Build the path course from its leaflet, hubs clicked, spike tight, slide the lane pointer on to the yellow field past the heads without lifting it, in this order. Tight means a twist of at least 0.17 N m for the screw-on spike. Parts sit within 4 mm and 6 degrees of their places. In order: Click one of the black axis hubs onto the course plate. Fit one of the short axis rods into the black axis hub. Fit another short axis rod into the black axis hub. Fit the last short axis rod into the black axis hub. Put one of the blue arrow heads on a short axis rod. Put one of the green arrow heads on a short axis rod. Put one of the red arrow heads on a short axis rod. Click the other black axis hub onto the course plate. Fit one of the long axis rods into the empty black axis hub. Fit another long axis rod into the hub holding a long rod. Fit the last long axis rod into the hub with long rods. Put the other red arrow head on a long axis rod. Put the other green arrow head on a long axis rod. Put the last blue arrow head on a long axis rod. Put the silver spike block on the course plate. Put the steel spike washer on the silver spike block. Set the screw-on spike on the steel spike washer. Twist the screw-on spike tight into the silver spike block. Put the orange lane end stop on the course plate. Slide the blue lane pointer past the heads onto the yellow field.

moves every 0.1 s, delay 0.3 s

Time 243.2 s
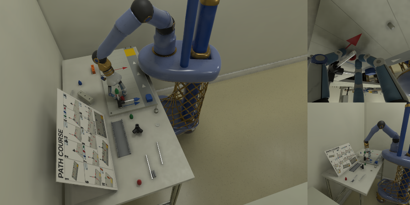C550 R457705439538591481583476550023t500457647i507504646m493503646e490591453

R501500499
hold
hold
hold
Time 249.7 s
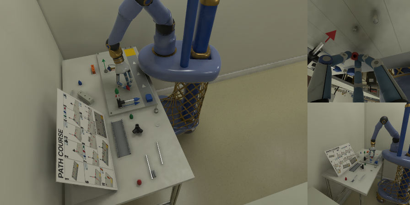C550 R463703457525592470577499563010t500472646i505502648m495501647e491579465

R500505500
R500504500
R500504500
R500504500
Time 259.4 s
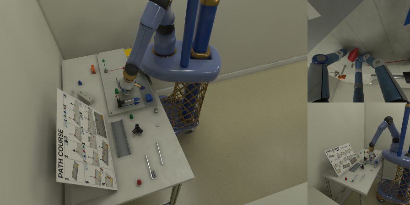C550 R458708450472591530427500432020t500460647i506503647m493503648e509581456

Rt500505500
Rt500505500
Rt500505500
Rt500506500
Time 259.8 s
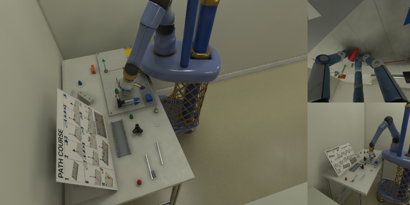C550 R458708450472591530427500432015t500467647i505503647m493503648e509581456

Rt500504498i493497496m509496495
Rt500508496i486492491m516492490
Rt500514494i480489486m522488484
Rt500510497i485492490m517491489
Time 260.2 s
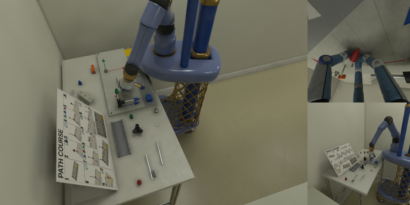C550 R458708450472591530427500432013t500471647i505503647m493503648e509581456

R500499500
R500496500
R500491500500498499500
R499484500501490496500
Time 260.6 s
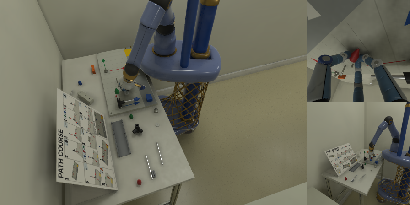C550 R458708450472591530427500432011t500471646i505501647m494502647e509581456

R498480501503480492500
R495483502505468487500t500511496i484493490m518492489
R492490502506459484500t500512495i482492488m519491487
R491494502506455483500t500514495i481491487m521490486
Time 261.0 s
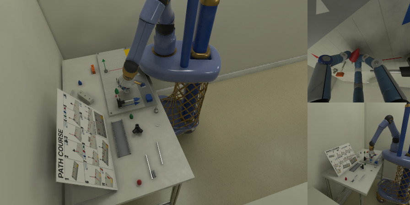C550 R457702450473592527438505422011t500471646i505501647m494501647e508576462

R492495502505454484500t500514495i480490486m522489485
R492496502503454485500
R492497503502453485500
R492497503502453486500
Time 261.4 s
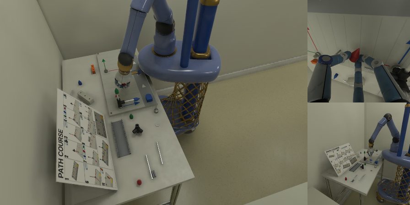C550 R454699450480596520498520402010t500471646i505501647m494502647e497571472

R492497502501453488500
R492497502499452489500
R492498502498452490500e480500522
R492500502497452491500e479502521
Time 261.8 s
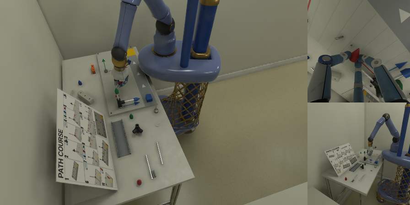C550 R451697451488599512563517424010t500471646i505501647m494501647e487570482

R493502500496452492500e477505521
R495506499496453493500
R498509498495457495500
R500510497496471497500
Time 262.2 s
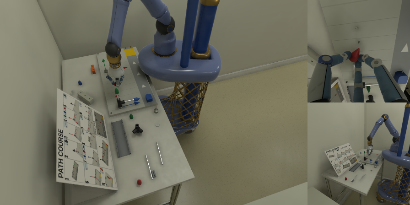C550 R448697452496600502598504483010t500471646i505501647m494501647e478570492

R501509498498486498500
R501506498
Rt500512496i483492488m519491487
Rt500509497i485493491m516492490
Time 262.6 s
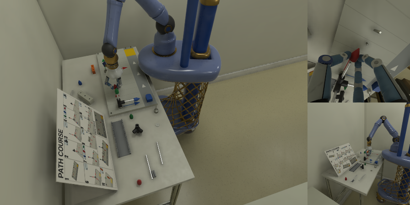C550 R448701450501600497596499526010t500471646i505501647m494501647e471574496

hold
hold
Ri485493490
hold
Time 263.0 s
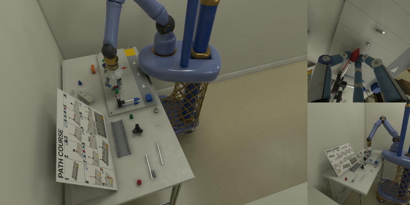C550 R448702450502600497596499527011t500471646i505501647m494501648e470574496

hold
R500500500500499500500
hold
hold
hold
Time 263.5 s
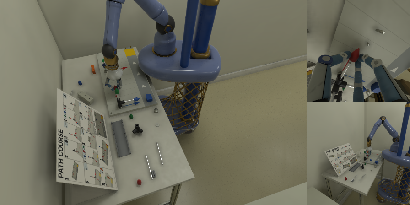C550 R448702450502600497596499527011t500471646i505501647m494501648e470575496

R500499498
R500499496
R500500495
R501500495
R501499495
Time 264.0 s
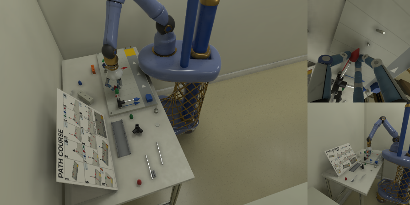C550 R448702450502600497596499528011t500471646i505501647m494501648e470575496

R502499495
R502500495
R502500495
R501499495
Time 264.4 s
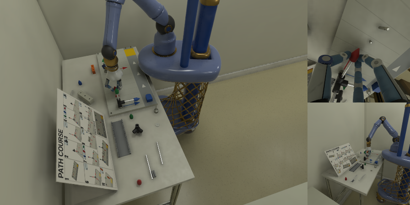C550 R448702447502600497596499528011t500471646i505501647m494501648e470575494

R501499495
R502500495
R502500495
R502500495
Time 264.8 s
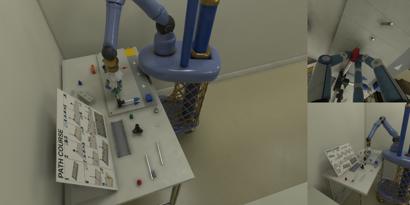C550 R449701445502600497596499528011t500471646i505501647m494501648e470575493

R502500496
hold
R500499499
hold
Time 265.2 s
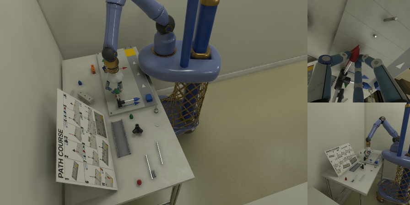C550 R449702443502600497596499528011t500471646i505501647m494501648e470576492

hold
Rt500507497i489495493m513494492
Rt500503499i496498498m504498498
Rt500499500i501500500m499500500
Rt500499500i501501500m499501500
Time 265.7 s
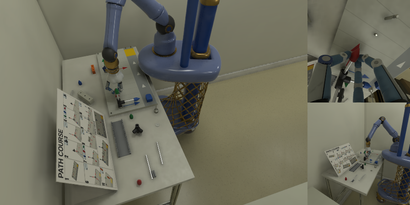C550 R450701443502600497596499528011t500471646i505501647m494501648e470576492

Rt500499500i501501500m499501500
Rt500498500i502501500m498501500
Rt500494500i505503499m495503499
Rt500489500i514509499m486509499
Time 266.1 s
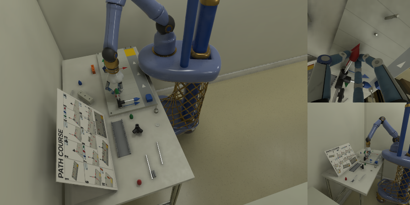C550 R450701443502600497596499528015t500469646i507502647m492503648e470576492

Rt500488500i521513500m481513499
Rt500493500i517511500m484511499
Rt500499500
Rt500503500i504503500
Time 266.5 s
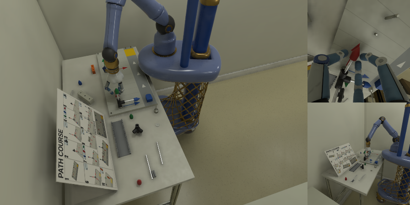C550 R450701443502600497596499528040t500458646i518509646m481510647e470576492

Rt500504500m498501500
Rt500504500
Rt500504500
Rt500505500
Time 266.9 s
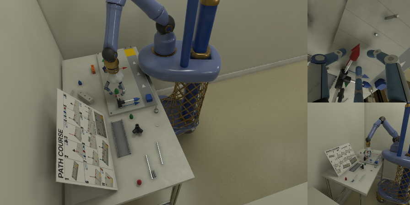C550 R450701443502600497596499528055t500459646i528516647m472516646e470576492

Rt500505500
Rt500505500
Rt500503500
hold
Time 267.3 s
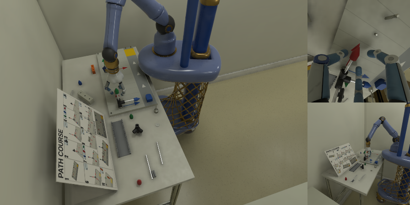C550 R450701443502600497596499528051t500464646i528516647m472516646e470576492

hold
R499496500
R499490499500502500500
R503480496500510500500
R509473491500520500500
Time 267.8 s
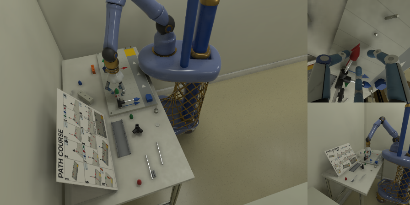C550 R449701443502600497596499528049t500467646i528516647m472516646e470576492

R521478486501534499500
R530489482501545499500
R532495479501549499500
R528496479501550499500
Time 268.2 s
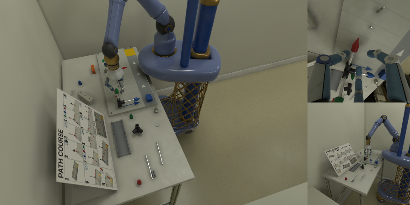C550 R453692439501600497600499499049t500467646i528516647m472516646e478571492

R523497478501550498500
R520497477501551499500
R518497476501551499500
R517496476501550499500
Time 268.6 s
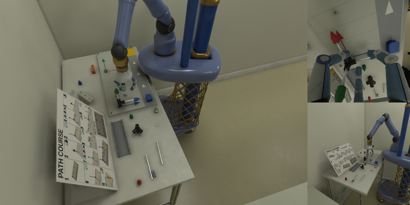C550 R465690430501600497575498433049t500467646i528516647m472516646e487569484

R515496475501550499500
R514497474501551499500e519505480
R513498474501551500500
R513497474500550500500
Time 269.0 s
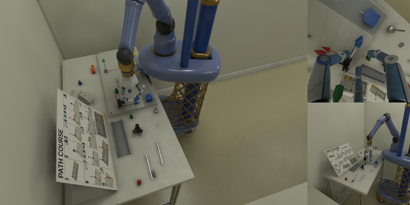C550 R472689420501600498510498401049t500467646i528516647m472516646e494570476

R512497473500550500500
R510496472500551500500
R508497470501551500500
R506497468500550500500
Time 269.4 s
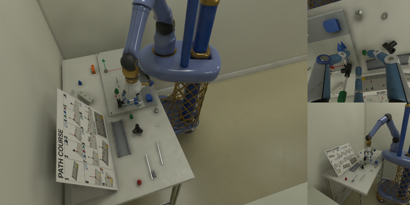C550 R477688408501600499441499419049t500467646i528516647m472516646e501573467

R503497465500550500500
R499497462500550500500
R497503462500548500500
R496509465500543501500
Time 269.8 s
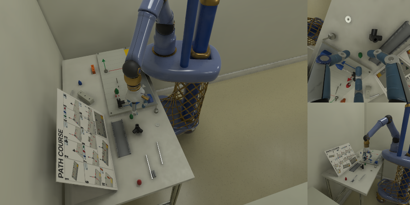C550 R480686395501600500402501480049t500467646i528516647m471516646e507579458

R497513478500528501500
R499513492499512500500
R499508500499503500500
hold
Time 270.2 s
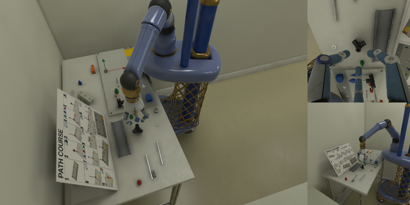C550 R479689381501600501407500537049t500467646i528516647m471516646e509591447

hold
R500500500
hold
hold
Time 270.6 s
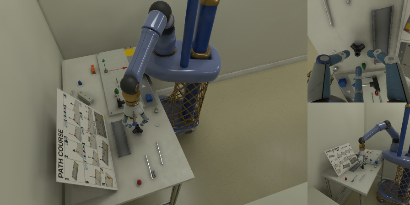C550 R478691381501600500408501540049t500467646i528516647m471516646e509591447

hold
R501507502500502500500
R502514504500504500500
R502516504500504501500
R502515504500503501500
R501514502
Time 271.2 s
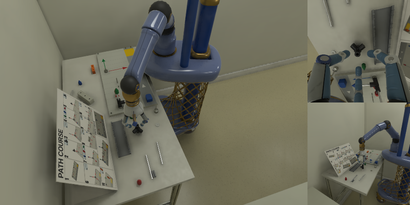C550 R479693381501600500409501542049t500467646i528516647m471516646e509592446

R500512501
R500510500
R500508500
R500504500
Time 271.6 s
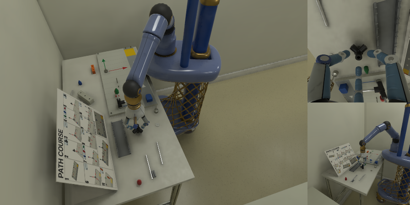C550 R479700383500600500411500545049t500467646i528516647m471516646e509594445

hold
hold
hold
hold
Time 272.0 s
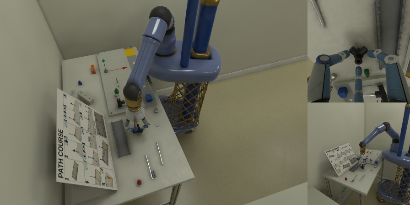C550 R479703383500600500411500545049t500467646i528516647m471516646e509595444

Rt500505500i496498500m504498500
hold
Rt500505500i495498500
Rt500505500i495498500m504498500
Rt500504500i496498500m504498500
Rt500504500i496497500
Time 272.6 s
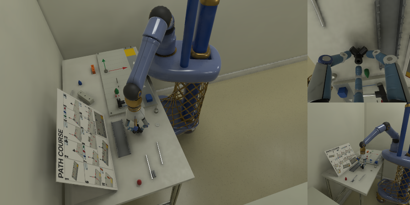C550 R479702383500600500411500545041t500472646i525514647m475514646e509595444

Rt500504500i496497500m504498500
Rt500504500i496497500m504498500
Rt500504500i495497500m504498500
Rt500504500i495497500m504498500
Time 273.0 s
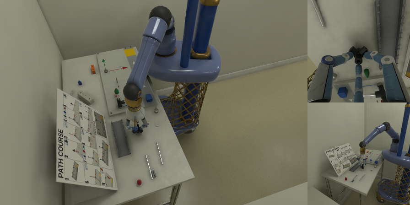C550 R479702383500600500411500545031t500477646i520511647m479512646e509595444

Rt500504500i495497500m504498500
Rt500504500i495497500m504498500
Rt500504500i495497500m504498500
Rt500499500i499500499m504498500
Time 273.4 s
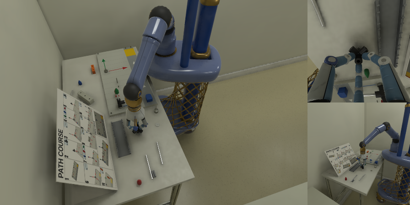C550 R479702383500600500411500545020t500482646i514508647m483510646e509595444

Rt500501499i497498498m501499499
Rt500508496i490494494m508495495
Rt500514493i483490490m514492491
Rt500512495m513493493
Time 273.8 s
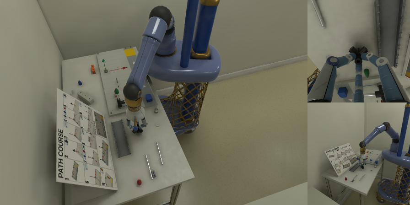C550 R479702383500600500411500545017t500483647i513508647m486508647e509595444

Ri486491492
R500497500i487490492
R500493500
R500484506500498500500e504490506
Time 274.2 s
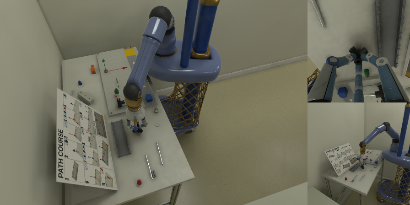C550 R479702383500600500411500545013t500485646i511507646m487508645e509595444

R499473515500494500500e504478515
R497466529500488500500e502466526
R495466544500482500500t500513494i486489491m513492493
R493470554501476499500t500514493i484488490m515491492
